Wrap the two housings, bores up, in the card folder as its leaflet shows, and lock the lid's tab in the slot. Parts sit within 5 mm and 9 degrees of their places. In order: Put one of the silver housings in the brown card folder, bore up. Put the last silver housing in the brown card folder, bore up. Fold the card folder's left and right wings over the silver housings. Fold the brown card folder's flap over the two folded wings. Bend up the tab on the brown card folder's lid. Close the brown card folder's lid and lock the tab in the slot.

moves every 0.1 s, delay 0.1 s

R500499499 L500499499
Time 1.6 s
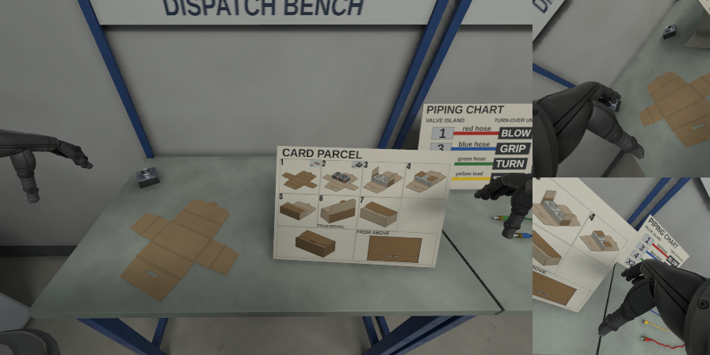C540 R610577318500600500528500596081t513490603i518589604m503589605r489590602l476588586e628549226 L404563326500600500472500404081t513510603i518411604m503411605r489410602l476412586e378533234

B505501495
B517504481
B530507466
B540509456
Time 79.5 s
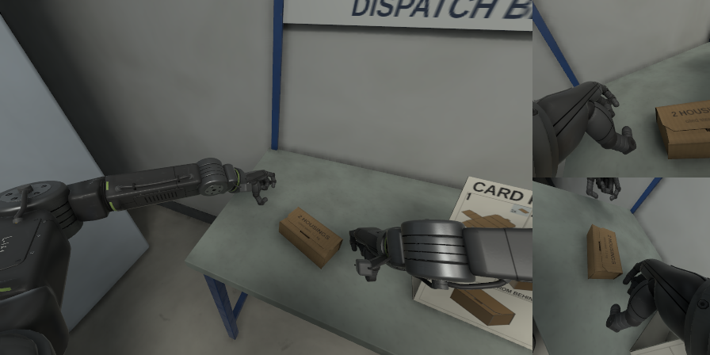C540 R549605308500600492495508600026t514513590i514565592m505537563r492534555l482533550e614533258 L503608362550586495455521413025t513487590i513434591m505463562r492466555l483467550e404568309

hold
hold
hold
L500499498
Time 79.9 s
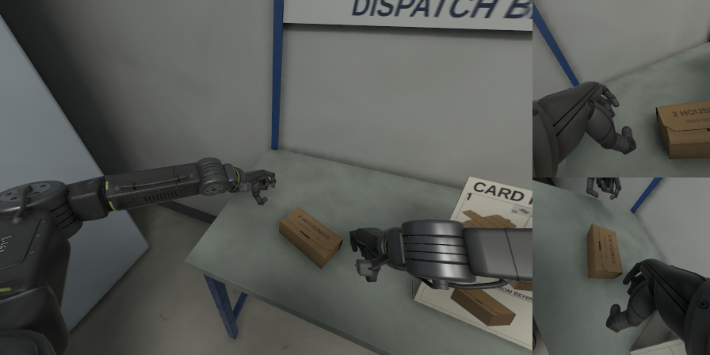C540 R549605308501600492495508600026t514513590i514565592m505537563r492534555l482533550e615533257 L503608362550586495455521413025t513487590i513434591m505463562r492466555l483467550e404568309

hold
L500499498
hold
hold
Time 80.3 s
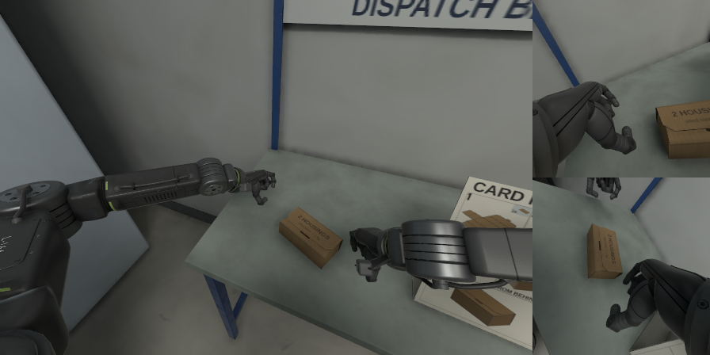C540 R549605308501600492495508600026t514513590i514565592m505537563r492534555l482533550e615533257 L503608361550586495455521413025t513487590i513434591m505463562r492466555l483467550e404568309

done
